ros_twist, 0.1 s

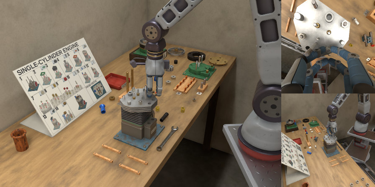R 650 -202 186, 0 0 -100, -3 -100 0, 10, tips 18 -13 146, 18 14 146, -18 7 144, -18 -6 145. Base. Camera 755 753 761, -5 -85 -52, -100 6 0

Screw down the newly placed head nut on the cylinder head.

twist: {linear: {x: 0.007, y: -0.026, z: 0.002}, angular: {x: 0.00, y: 0.00, z: 1.69}}
gripper: {position: 0.010}
thumb: {thumb_x: 0.000, thumb_y: -0.009, thumb_z: 0.003}
index: {index_x: 0.000, index_y: 0.000, index_z: 0.000}
middle: {middle_x: 0.000, middle_y: 0.011, middle_z: 0.006}
ring: {ring_x: 0.000, ring_y: -0.011, ring_z: 0.005}
cmd_vel: {linear: {x: 0.000, y: 0.000}, angular: {z: 0.00}}
